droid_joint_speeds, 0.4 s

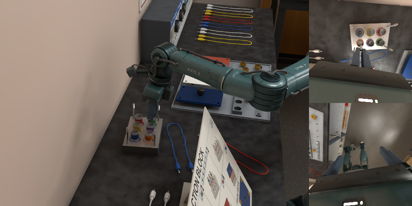R joints 107 41 -70 106 -67 115 -107, 382 -165 327, 0 0 -100, 0 -100 0, 110. L joints 92 113 -88 80 86 -84 15, 210 729 131, 12 13 -98, 75 -66 0, 7. Torso joints 407. Base. Camera -882 1143 889, 79 -31 -52, -35 -94 2

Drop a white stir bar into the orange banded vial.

[0.00, 0.00, 0.00, 0.00, 0.00, 0.00, 0.00, 0.00, -0.01, 0.01, -0.20, 0.02, 0.04, 0.21, 0.02, 0.96, 0.000, 0.000, 0.000, 0.000]
